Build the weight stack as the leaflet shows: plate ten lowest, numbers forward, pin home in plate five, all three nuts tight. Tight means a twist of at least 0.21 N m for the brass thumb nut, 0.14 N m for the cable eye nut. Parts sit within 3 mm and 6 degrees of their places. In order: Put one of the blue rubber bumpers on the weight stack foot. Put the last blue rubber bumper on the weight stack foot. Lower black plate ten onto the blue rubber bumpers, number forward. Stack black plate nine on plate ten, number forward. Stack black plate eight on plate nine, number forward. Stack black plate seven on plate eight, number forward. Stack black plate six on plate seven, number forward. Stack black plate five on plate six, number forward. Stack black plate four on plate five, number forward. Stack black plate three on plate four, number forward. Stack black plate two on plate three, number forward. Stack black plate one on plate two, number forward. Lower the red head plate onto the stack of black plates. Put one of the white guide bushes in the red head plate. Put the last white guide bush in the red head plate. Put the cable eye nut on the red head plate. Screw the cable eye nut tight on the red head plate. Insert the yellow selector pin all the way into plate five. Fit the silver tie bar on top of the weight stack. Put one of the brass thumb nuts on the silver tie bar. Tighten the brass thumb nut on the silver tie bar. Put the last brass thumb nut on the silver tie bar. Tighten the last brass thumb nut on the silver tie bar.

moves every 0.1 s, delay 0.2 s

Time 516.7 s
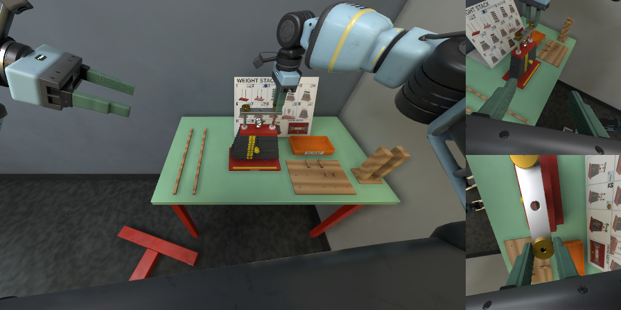C548 R537576374499600500505500600028e579525309 L447540324580554526531501405074e376569267 E493549

R500501500500524500500
R500501500500511500500
hold
hold
R500501500500499500514
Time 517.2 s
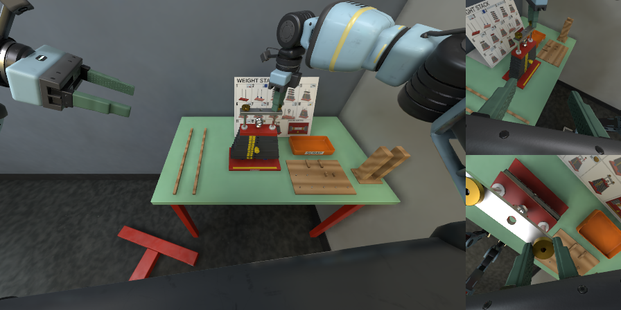C549 R537576374500600500560500580028e579524309 L447540324580554526531501405074e376569267 E493549

R500501500500499500509
hold
R500499500500500500500
R500499500500498500500
R500499500500489500500
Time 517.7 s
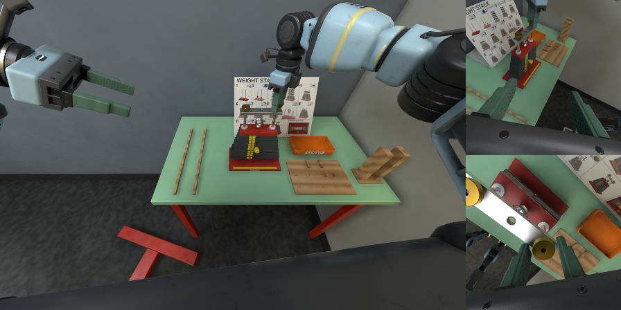C549 R537576373500600500560500580037e579524308 L447540324580554526531501405074e376569267 E493549

R500500500500477500500
R500500500500462500500
R500501500500451500500
R501501500500446500500e500500500
R500500500500445500500
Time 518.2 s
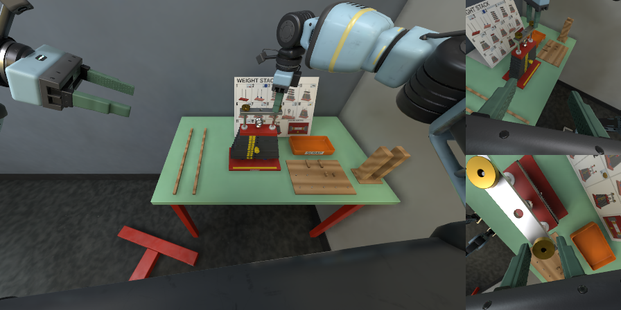C549 R537576373500600500530500595037e579525309 L447540324580554526531501405074e376569267 E493549

R500499500500446500500
R500501500500446500500
R500500501500446500500
R500500500500445499500e499500500
R500500499500445500500
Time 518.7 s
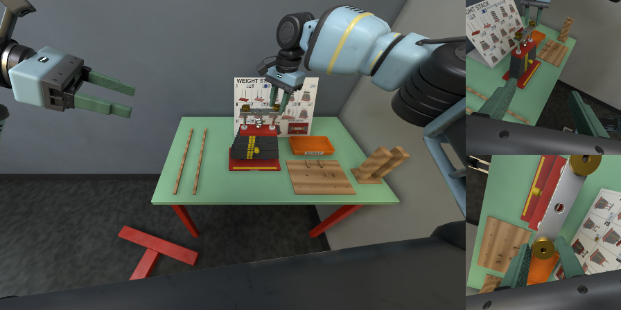C549 R537577374499600500434500575037e579527309 L447541324580554526531501405074e376569267 E493549

R499500499500445500500
R500500501500445500500e500500499
R501500501500446500500
R501499500500446500500
R500500500500445500500
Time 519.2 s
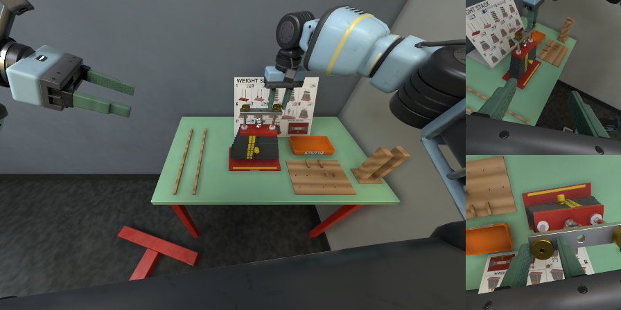C549 R537576373500600500402500482037e579528309 L447540324580554526531501405074e376569267 E493549

R500501500500445500500
R499501500500446500500e499499500
R499500500500446500500
R500499500500445500500
R500501500500445500500
